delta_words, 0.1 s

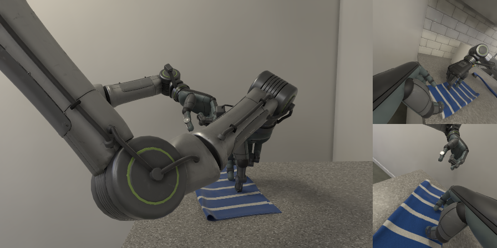R 103 291 723, -12 99 -2, -13 0 99, 30, tips 18 22 148, 18 89 149, 8 52 89, -12 48 79, -26 46 71. L 35 195 906, -7 61 -79, -100 0 9, 28, tips 18 -25 148, 18 -88 150, 7 -52 89, -12 -47 79, -25 -47 71. Camera 309, -1 20 98, 100 5 0

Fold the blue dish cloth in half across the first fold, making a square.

R down 3 tipaway 0 close 8t500507500i500495500m500500500r500500500l500500500 L right 0 tipaway 0 close 1t500500500i499501500m500500500r500500500l500500500
